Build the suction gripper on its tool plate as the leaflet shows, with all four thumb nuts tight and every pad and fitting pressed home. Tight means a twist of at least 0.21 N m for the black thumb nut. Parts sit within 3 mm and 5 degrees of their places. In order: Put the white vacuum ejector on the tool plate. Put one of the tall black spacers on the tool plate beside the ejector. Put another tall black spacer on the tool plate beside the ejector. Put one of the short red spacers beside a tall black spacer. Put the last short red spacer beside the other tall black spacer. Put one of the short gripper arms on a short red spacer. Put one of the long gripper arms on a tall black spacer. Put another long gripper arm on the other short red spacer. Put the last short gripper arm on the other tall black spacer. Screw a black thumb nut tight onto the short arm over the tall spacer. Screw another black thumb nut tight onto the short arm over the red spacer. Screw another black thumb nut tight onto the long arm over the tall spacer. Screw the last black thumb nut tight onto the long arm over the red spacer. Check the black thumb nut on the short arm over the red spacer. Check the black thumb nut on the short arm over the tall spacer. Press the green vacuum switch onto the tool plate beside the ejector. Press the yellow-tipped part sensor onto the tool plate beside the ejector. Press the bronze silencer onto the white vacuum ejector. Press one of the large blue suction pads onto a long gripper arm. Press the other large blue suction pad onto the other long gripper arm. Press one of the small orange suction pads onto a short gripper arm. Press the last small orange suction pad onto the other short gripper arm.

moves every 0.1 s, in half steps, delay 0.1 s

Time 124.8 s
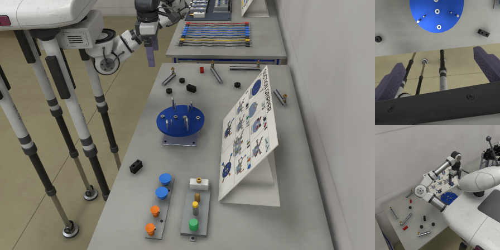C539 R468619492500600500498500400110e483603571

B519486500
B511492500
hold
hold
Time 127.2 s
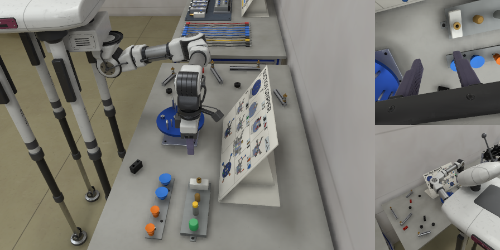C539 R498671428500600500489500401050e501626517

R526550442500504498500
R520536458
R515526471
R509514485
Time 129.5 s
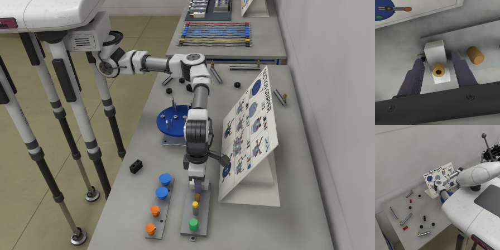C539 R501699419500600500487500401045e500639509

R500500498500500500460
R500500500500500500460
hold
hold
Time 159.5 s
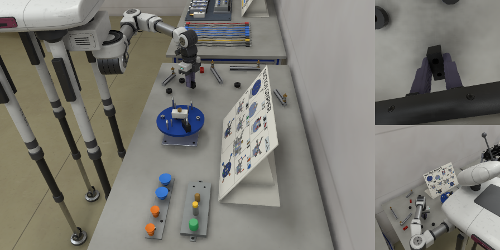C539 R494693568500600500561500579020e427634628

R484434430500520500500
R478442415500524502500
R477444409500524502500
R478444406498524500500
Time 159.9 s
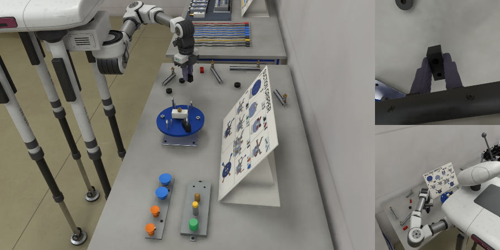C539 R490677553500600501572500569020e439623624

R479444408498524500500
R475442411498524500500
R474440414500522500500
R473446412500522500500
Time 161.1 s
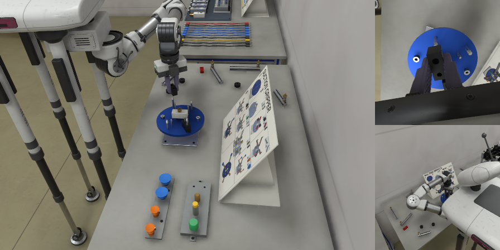C539 R478662504500600501592500539020e480613593

R500518502
R500512500
R500510498
hold
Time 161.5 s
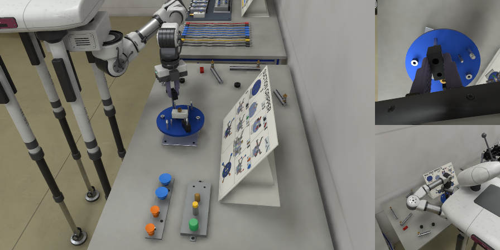C539 R478666504500600500592500539020e481614593

R500504502
hold
hold
hold
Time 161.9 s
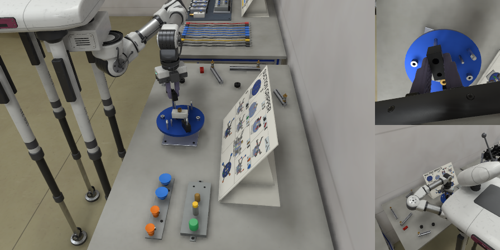C539 R478667504500600500592500539020e481614594

R498500500
R499500502
R499502504500502500500
hold
hold
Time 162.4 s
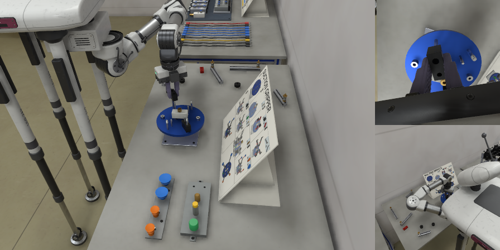C539 R478667504500600500592500538020e480614594

hold
R498502500
R498504500
R500504500
R500504500
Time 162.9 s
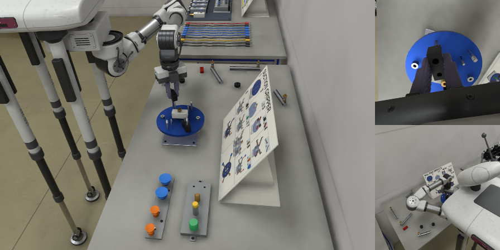C539 R478668504500600500593500538020e480615594

R500506500
R500506500
R500506500
R500508500
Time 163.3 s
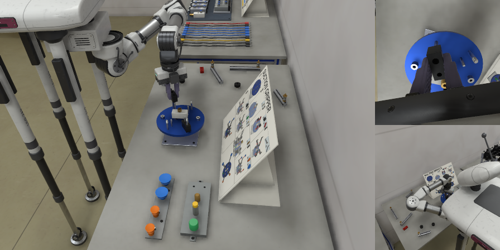C539 R478669504500600500593500538020e480615594

R500510500
R500508500
R498506500
R498506500
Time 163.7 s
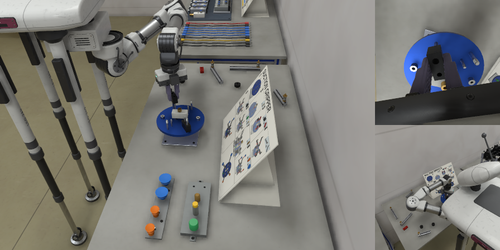C539 R478670504500600500593500538020e481616594

R500508500
R500510500
R500498500500500500500
hold
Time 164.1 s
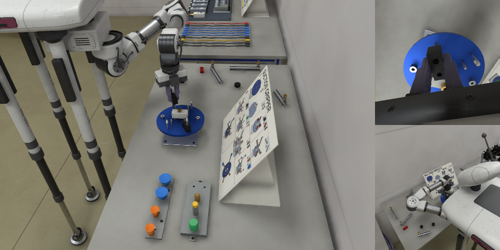C539 R478672504500600500593500538020e481616594

hold
hold
hold
hold
hold
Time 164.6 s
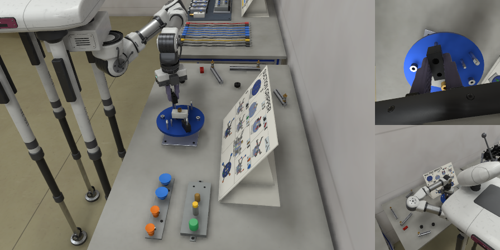C539 R478670504500600500593500538020e481616594

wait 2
R500502500
R500504500
R500506500
R502506500
R502508500
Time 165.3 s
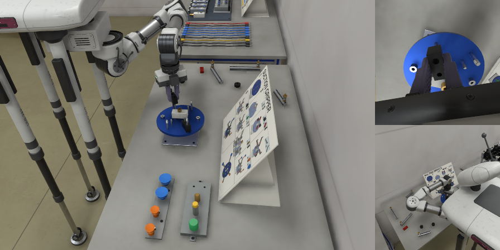C539 R478671504500600500593500538020e481616594

R502508500
R502510501
R502512501
R502512501
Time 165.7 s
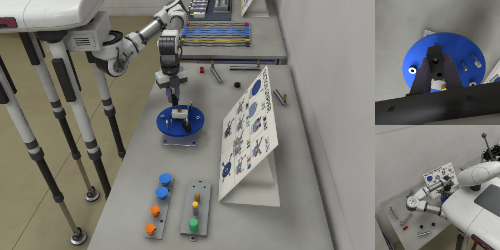C539 R478673504500600500593500538020e481617594

R502512500
R502512500
R502512500
R500512500
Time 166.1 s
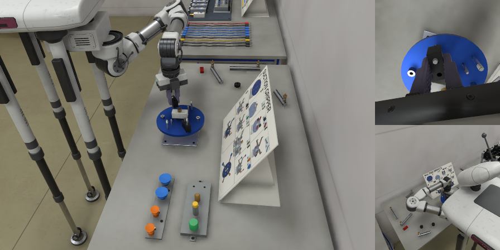C539 R478675504500600500593500538020e481617594

R500512502
R500512502
R500512500
R500512500
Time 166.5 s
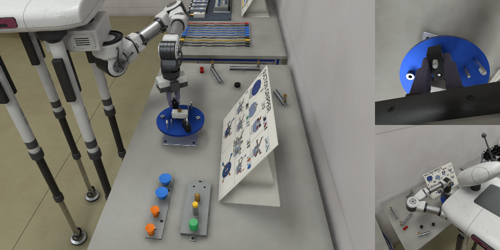C539 R478678504500600500593500538020e482618595

R500512500
R502510500
R502510500
R500508500
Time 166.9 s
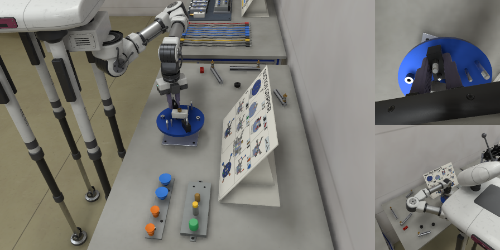C539 R478680504500600500593500538020e482619594

R500508500
R500506500
R500504500
R502504500
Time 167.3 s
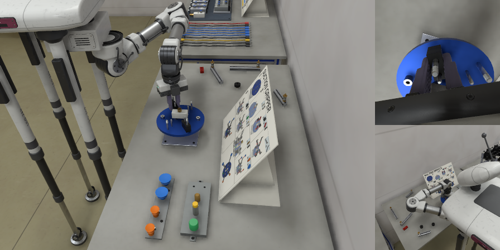C539 R478682504500600500593500538020e482620594

hold
hold
R500500500
hold
hold
hold
R500500500500500500516
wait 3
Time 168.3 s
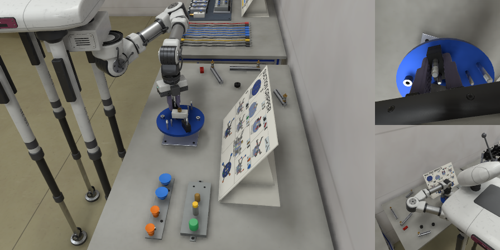C539 R478682504500600500593500538020e482620594

hold
hold
hold
hold
R500482498
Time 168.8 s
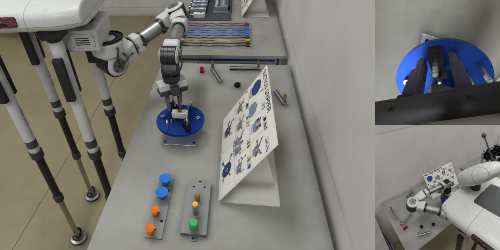C539 R478682504500600500593500538036e482620594

R500458498
R502430500
R502414508
R509422535500502500500
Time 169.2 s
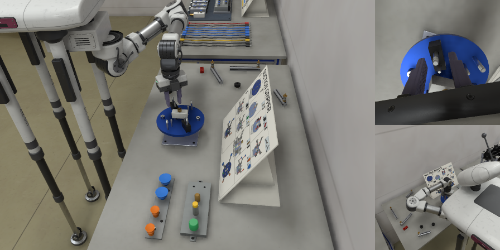C539 R478674504500600500592500538036e481617594

R516442564500506500500
R524472587500508502500
R529496596500510502500
R530510600500510500500e415532573
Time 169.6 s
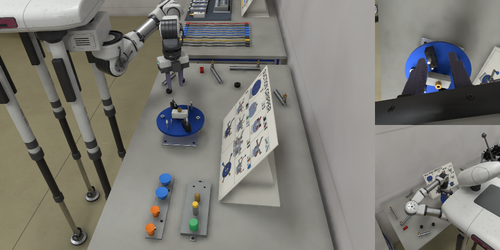C539 R481661515500600500594500535036e472617604

R527514605500510500500e396504568
R527514605502510500500e393498558
R528512602502510500500e400500546
R530514600502510500500e410504535
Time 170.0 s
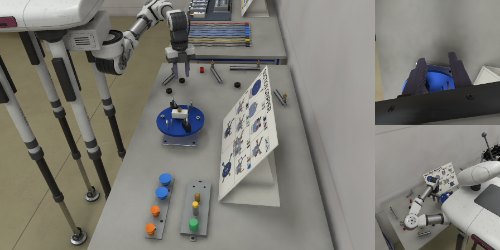C539 R488664539500600500596500527036e448622620

R531510597502510500500e423508528
R529510596500512500500e426498519
R529510596500512500500
R529510598502510500500e450514515
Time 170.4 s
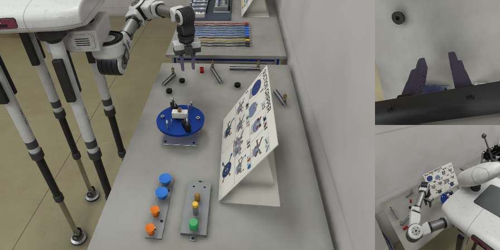C539 R493666556500600500598501520036e435623624

R532512599502510500500e455504509
R532512601502510500500e453488504
R528512602500510500500
R528512602500510500500
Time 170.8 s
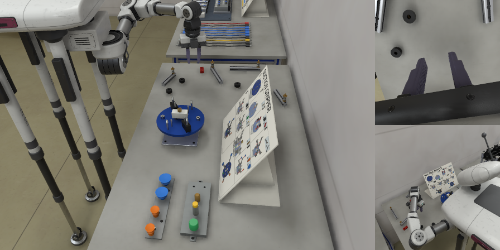C539 R500668577500600500599500513036e425623626

R528514600502510500500
R525524599502510500500
R520536596502510500500
R518552588500508500500
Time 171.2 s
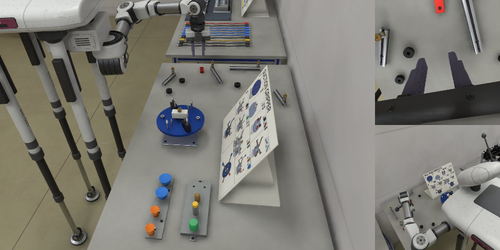C539 R505672598499600500600501506036e421628628

R517562574500506498500
R512568548501504498500
R505568528502502500500
R501554510
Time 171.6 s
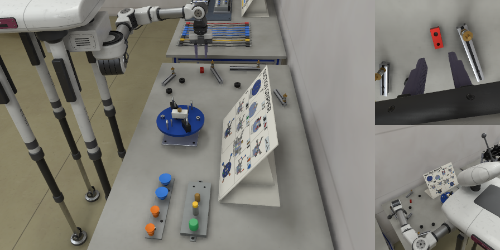C539 R508685614500600500600500501036e420637629

R500536502
R501518498
hold
hold
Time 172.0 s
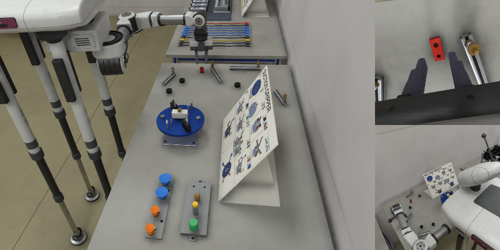C539 R508692615500600500600500501036e420639629

hold
R499508502
R499518502
R499530504
R501536504500498500500
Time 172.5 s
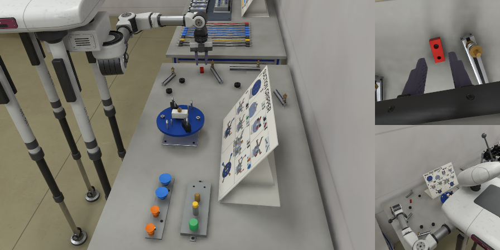C539 R508694615500600500600500501036e419640629

R499536502
R498532500
R500524500
R500518500
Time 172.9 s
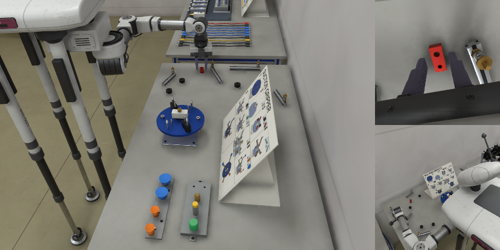C539 R508701616500600500600500502036e419644630

hold
hold
R500500500
R500500500500500500464
hold
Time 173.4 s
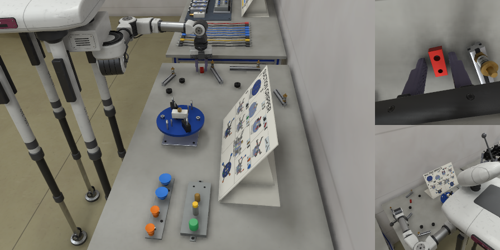C539 R508703616500600500600500502036e419645630

hold
hold
hold
hold
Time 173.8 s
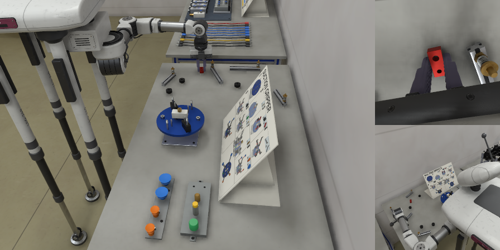C539 R508703616500600500600500502020e419645630

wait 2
R502478500
R502454500
R503424495
R501408487500502500500
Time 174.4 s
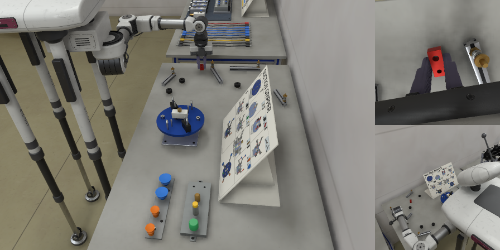C539 R508697616500600500600500502020e419643629

R494416460500508500500
R489440433500512500500
R489460410500516500500
R491468399500518500500
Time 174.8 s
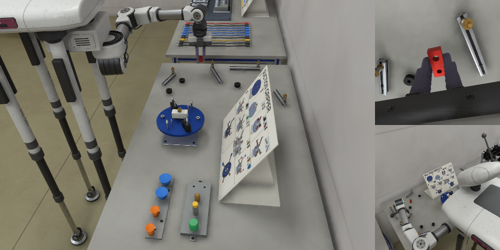C539 R507682606500600500600500496020e420634629

R490474395500518500500
R489480393498518500500
R491480391498518500500
R491480391498518500500
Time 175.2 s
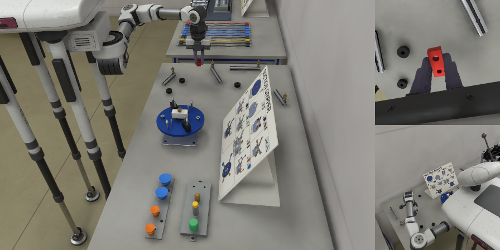C539 R505676581500600501598500481020e428629627

R487480392498518500500
R483480395499518502500
R483478395500518500500
R482476395500520500500
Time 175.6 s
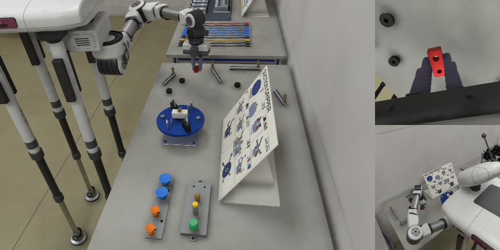C539 R502672559500600501595500469020e440624624

R482476395500520500500
R482476397498518500500
R484476397498518500500
R486476396498518500500
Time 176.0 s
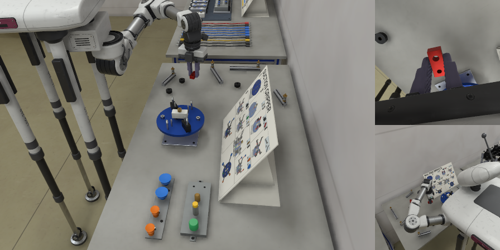C539 R498667540500600501591500458020e451619618

R488478396500518500500
R490482397500518500500
R490488395498516500500
R490494397498514500500e580494426
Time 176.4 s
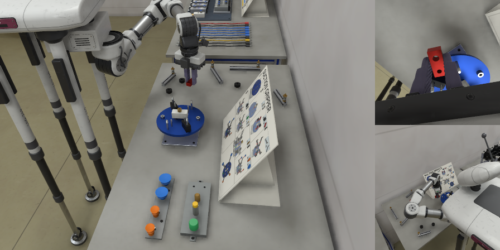C539 R496663519500600501584500446020e467613606

R493508415498512500500e576522435
R497524439500510500500
R498534469
R499532488
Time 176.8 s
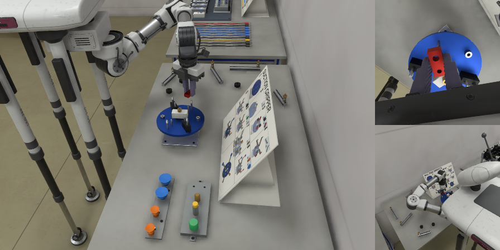C539 R494666503500600501580501440020e481614593

R500526498
R500520500
R502512500
R502508500
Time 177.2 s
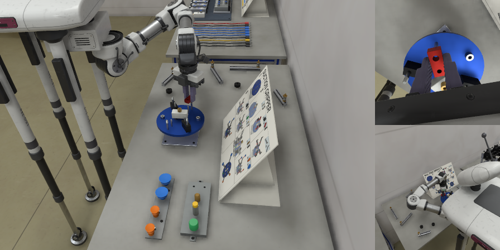C539 R494671502500600501580500440020e483616592

R500504500
R500504500
R500502500
hold
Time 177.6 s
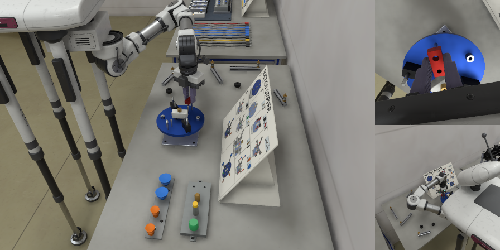C539 R495672502500600501580500440020e483617592

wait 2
R498502500
R498504500
R499506502
hold
R500504500
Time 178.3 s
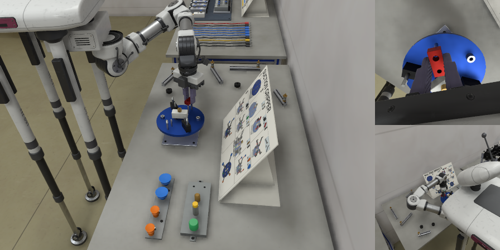C539 R494673502500600501580500440020e483617592

R500504500
R500506500
R500506500
R500506500
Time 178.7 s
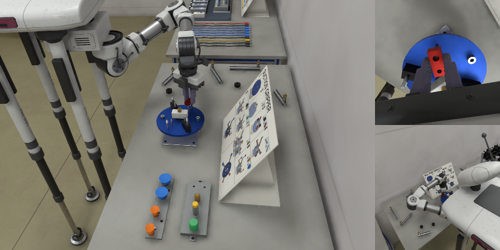C539 R494674502500600501580500440020e483617592

R500506500
R500506500
hold
hold
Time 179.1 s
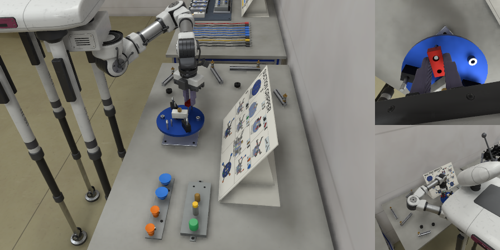C539 R494675502500600501580500440020e484618592

hold
R500500498
hold
R500502498
R500504500
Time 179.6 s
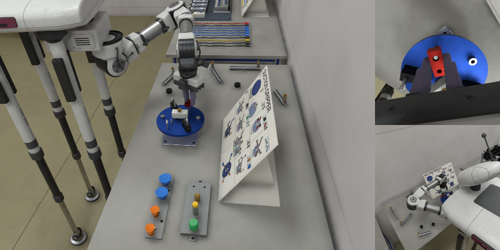C539 R494675502500600501580500440020e484618592

R500504500
R500504500
R500506500
R500508500
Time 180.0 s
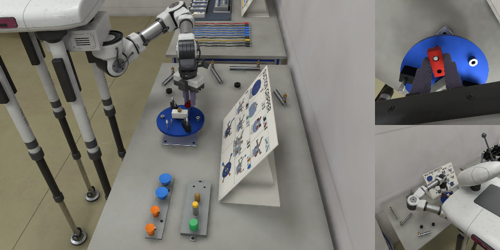C539 R494676502500600501580500440020e484618592

R500510500
R500512500
R500512500
R500510500
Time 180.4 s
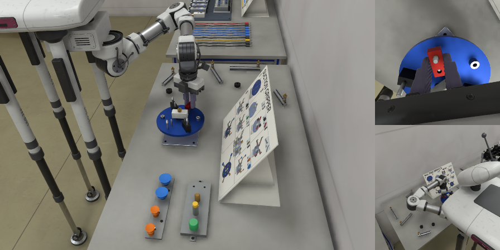C539 R494678502500600501580500440020e484619592

R500510500
R500512500
R498512500
R498512500
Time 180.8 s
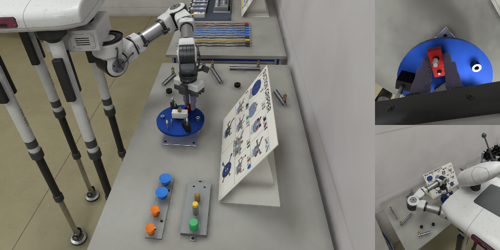C539 R494681502500600501580500440020e485620592

R498510500
R500508500
R500508498
hold
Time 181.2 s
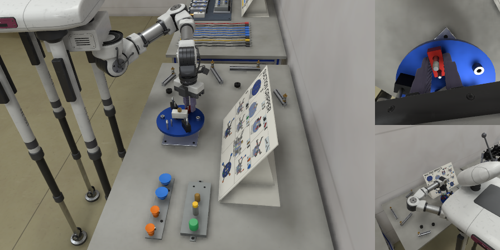C539 R494683502500600501580500440020e485621592

R500504498
R500504500
hold
hold
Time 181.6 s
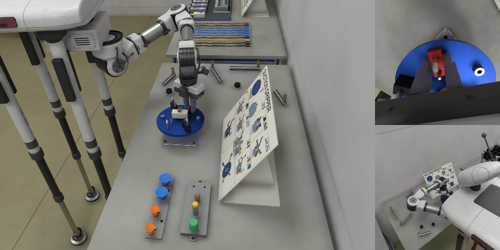C539 R494683502500600500580500440020e485621592

R500500500
hold
hold
hold
R500500500500500500516
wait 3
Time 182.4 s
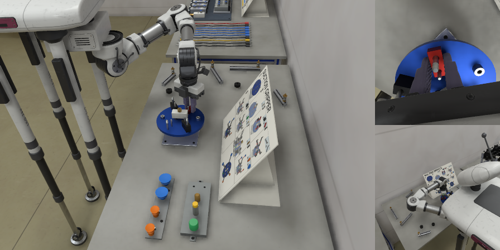C539 R494683502500600501580500440028e485621592

hold
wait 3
R500482500
R500458500
R502430500
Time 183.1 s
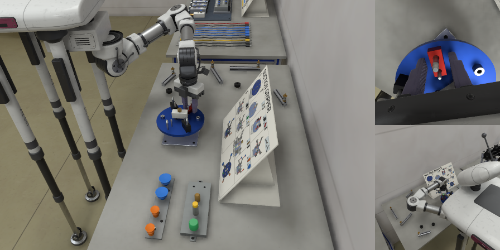C539 R494682502500600501580500440036e485621592

R503416505500496500500
R508422525500486500500
R516442547500474500500
R524470562500466500500
